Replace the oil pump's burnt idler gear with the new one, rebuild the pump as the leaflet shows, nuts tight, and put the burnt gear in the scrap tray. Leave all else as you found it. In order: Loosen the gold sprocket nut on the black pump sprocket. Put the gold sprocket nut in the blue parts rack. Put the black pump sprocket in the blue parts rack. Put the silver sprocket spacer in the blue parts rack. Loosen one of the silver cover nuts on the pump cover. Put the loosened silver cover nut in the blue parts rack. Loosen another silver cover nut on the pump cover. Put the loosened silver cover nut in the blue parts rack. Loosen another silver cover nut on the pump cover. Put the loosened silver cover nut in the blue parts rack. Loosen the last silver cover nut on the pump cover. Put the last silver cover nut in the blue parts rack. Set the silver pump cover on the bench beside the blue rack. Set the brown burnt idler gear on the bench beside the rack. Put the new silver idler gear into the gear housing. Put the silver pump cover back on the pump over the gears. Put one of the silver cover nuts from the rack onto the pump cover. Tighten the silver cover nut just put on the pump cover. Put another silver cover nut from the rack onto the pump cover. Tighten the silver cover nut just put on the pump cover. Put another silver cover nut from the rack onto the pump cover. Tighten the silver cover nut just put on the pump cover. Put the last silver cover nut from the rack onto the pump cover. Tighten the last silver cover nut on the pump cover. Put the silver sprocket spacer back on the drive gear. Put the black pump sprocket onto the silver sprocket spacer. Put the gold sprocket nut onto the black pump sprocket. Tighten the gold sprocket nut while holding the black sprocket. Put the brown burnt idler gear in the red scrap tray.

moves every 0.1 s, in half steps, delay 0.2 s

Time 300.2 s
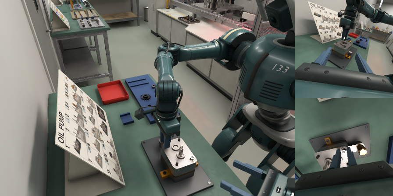C534 R513633374500600500455500589019e519582448 L553622337425514564565500576075e663586293

R500500500500468500487
R500500500500490500500
hold
hold
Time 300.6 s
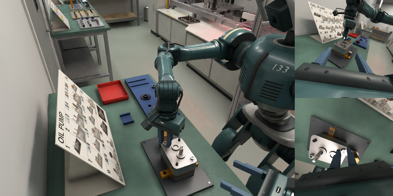C534 R513633374500600500415500552016e519582448 L553622337425514564565500576075e663586293

hold
hold
R500502500500550500500
R500502500500600500500
R500502500499614498500
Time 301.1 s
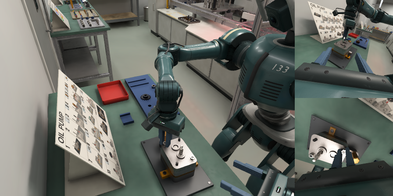C534 R513633374500600500417500556012e519582448 L553622337425514564565500576075e663586293

R500502500499614498500
R500502500499616498500
R500502500499616498500
R500502500499616498500
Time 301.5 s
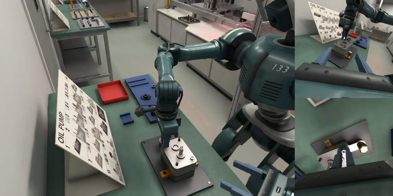C534 R513633374500600500490500600012e519582448 L553622337425514564565500576075e663586293

R500502500499616498500
R500502500501616497500
R500502500501618497500
R500500500500618500500
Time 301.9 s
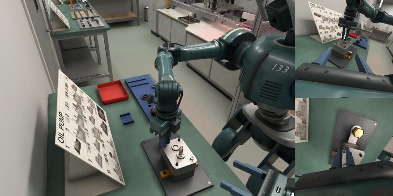C534 R513633374500600500571500570012e519582448 L553622337425514564565500576075e663586293

R500500500500616500500
R500500500500614500500
R500500500500616500500
R500500500499618498500
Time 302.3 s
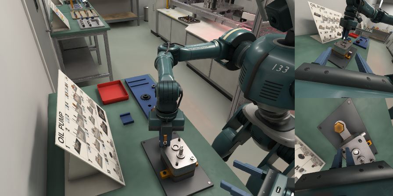C534 R513633374500600500597500478012e519582448 L553622337425514564565500576075e663586293

R500500500499616498500
R500500500499616498500e500490500
R500500500502616499500
R500500500502616499500
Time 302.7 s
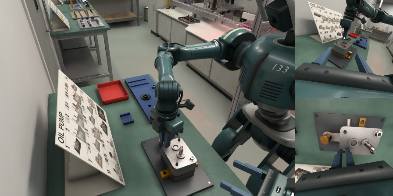C534 R513633374500600500553500415012e519582448 L553622337425514564565500576075e663586293

R500500500499616498500
R500500500499616498500
R500500500500614500500
R500500500500596500500
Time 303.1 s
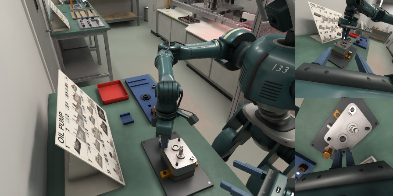C534 R513633374500600500458500409012e519580448 L553622337425514564565500576075e664586293

R500500500499574498500
R498500501499542498500
hold
hold
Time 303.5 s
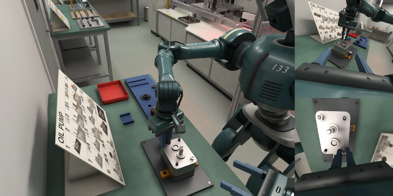C534 R513633374500600499417500445014e519580448 L553622337425514564565500576075e664586293

R500500500500500500510
R500500500500500500506
hold
hold
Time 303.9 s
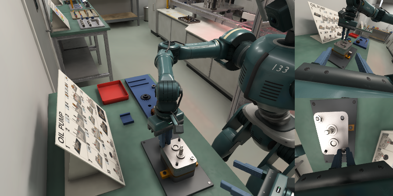C534 R513633374500600499416500446018e519580449 L553622337425514564565500576075e664586293

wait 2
R500480500
R501460506500494500500
R501456531501474502500
R502464563501448502500
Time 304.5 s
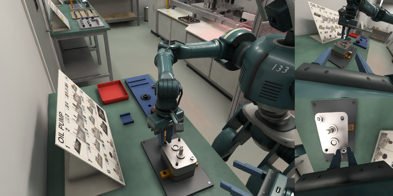C534 R513630374500600499416500445020e519579449 L553622337425514564565500576075e664586293

R504474594500420500500
R505482618500400500500
R507492629501392502500
R508498630503390501500
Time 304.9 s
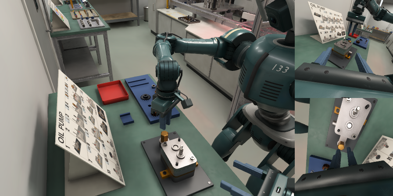C534 R514623390500600499451499413020e517576461 L553622337425514564565500576075e664586293

R507502629503390501500
R505506630503390501500
R506512631503390501500
R507518629503392501500
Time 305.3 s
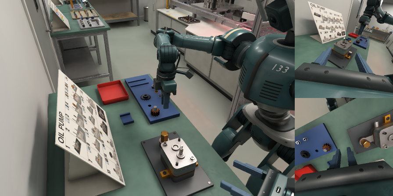C534 R516623422500600499543500409020e520579496 L553622337425514564565500576075e664586293

R508526626503394501500
R506536620503400501503e577514606
R505552605504414500500e574512589
R505564584504430500500
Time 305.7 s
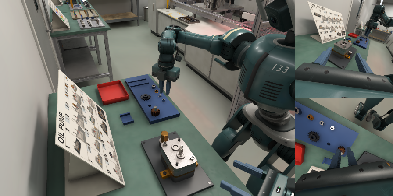C534 R518629450499600499595500468021e535584522 L553622337425514564565500576075e663586293

R503560551502456499500
R501546522500482500500
R498532505500494500500
R500520500
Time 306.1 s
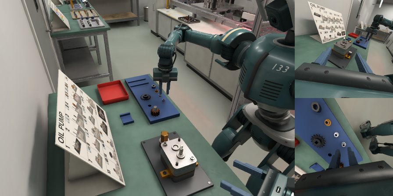C534 R519641462500600499600500503023e545586532 L553622337425514564565500576075e663586293

R500510500
R500506500
hold
hold
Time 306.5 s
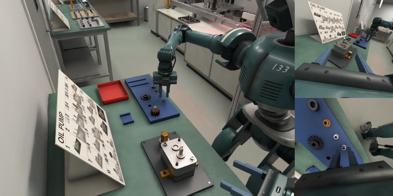C534 R519644462500600499600500504023e545587532 L553622337425514564565500576075e663586293

hold
R500514500
R500528500
R500528500503500501500
R500518500
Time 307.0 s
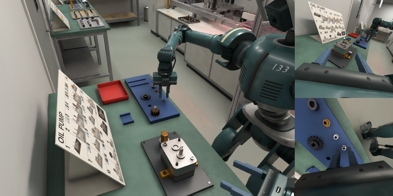C534 R519645462500600499600500504023e545587532 L553622337425514564565500576075e663586293

R500510500500500500500
R500506500
hold
hold
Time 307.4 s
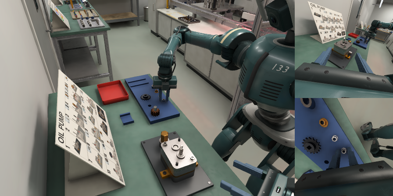C534 R519650462500600500600500504023e544589532 L553622337425514564565500576075e663586293

R500500500500500500483
hold
hold
hold
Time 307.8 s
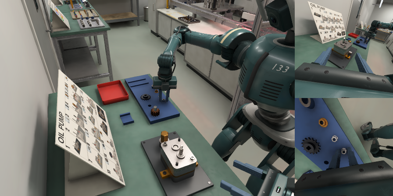C534 R519650462500600500600500504018e544589532 L553622337425514564565500576075e663586293

hold
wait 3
R499474498
R501444493500496500500
R502416474500484500500
